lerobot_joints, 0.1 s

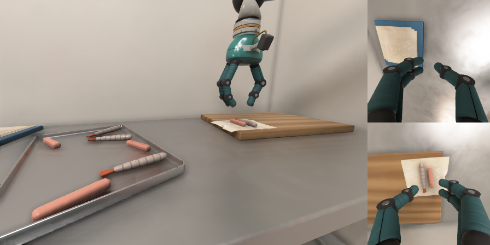R joints 145 83 -115 105 113 -77 -41, 497 -285 935, 0 0 -100, 10 100 0, 40, tips 0 -29 145, 12 28 147, -12 28 146. L joints 109 97 -71 118 95 -81 48, 495 322 938, 24 0 -97, -97 1 -24, 21, tips 0 20 145, 12 -18 147, -12 -18 147. Torso joints 379. Base. Head -18 12. Camera 183 -29 956, 93 -30 -21, -31 -95 0
{"right_j1.pos": 144.7, "right_j2.pos": 82.9, "right_j3.pos": -115.4, "right_j4.pos": 105.4, "right_j5.pos": 112.9, "right_j6.pos": -77.5, "right_j7.pos": -41.3, "right_grip.pos": 32, "right_thumb_x.pos": 0.0, "right_thumb_y.pos": -29.4, "right_thumb_z.pos": 145.4, "right_index_x.pos": 11.5, "right_index_y.pos": 27.9, "right_index_z.pos": 146.7, "right_middle_x.pos": -11.5, "right_middle_y.pos": 27.9, "right_middle_z.pos": 146.5, "left_j1.pos": 109.2, "left_j2.pos": 96.6, "left_j3.pos": -71.3, "left_j4.pos": 117.8, "left_j5.pos": 94.8, "left_j6.pos": -80.8, "left_j7.pos": 47.7, "left_grip.pos": 17, "left_thumb_x.pos": 0.0, "left_thumb_y.pos": 19.6, "left_thumb_z.pos": 145.3, "left_index_x.pos": 11.5, "left_index_y.pos": -18.4, "left_index_z.pos": 146.6, "left_middle_x.pos": -11.5, "left_middle_y.pos": -18.4, "left_middle_z.pos": 146.7, "t1.pos": 379.1, "forward.pos": 0.0, "left.pos": 0.0, "turn_left.pos": 0.0, "pan.pos": -17.9, "tilt.pos": 12.0}

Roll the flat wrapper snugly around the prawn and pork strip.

{"right_j1.pos": 144.1, "right_j2.pos": 83.0, "right_j3.pos": -115.5, "right_j4.pos": 105.7, "right_j5.pos": 112.4, "right_j6.pos": -76.8, "right_j7.pos": -41.3, "right_grip.pos": 32, "right_thumb_x.pos": 0.0, "right_thumb_y.pos": -29.5, "right_thumb_z.pos": 145.4, "right_index_x.pos": 11.5, "right_index_y.pos": 27.5, "right_index_z.pos": 146.3, "right_middle_x.pos": -11.5, "right_middle_y.pos": 28.4, "right_middle_z.pos": 146.4, "left_j1.pos": 109.2, "left_j2.pos": 96.6, "left_j3.pos": -71.3, "left_j4.pos": 117.8, "left_j5.pos": 94.8, "left_j6.pos": -80.8, "left_j7.pos": 47.7, "left_grip.pos": 17, "left_thumb_x.pos": 0.0, "left_thumb_y.pos": 19.8, "left_thumb_z.pos": 145.3, "left_index_x.pos": 11.5, "left_index_y.pos": -18.0, "left_index_z.pos": 146.1, "left_middle_x.pos": -11.5, "left_middle_y.pos": -18.4, "left_middle_z.pos": 147.0, "t1.pos": 379.1, "forward.pos": 0.1, "left.pos": -0.1, "turn_left.pos": 0.0, "pan.pos": -17.9, "tilt.pos": 12.0}
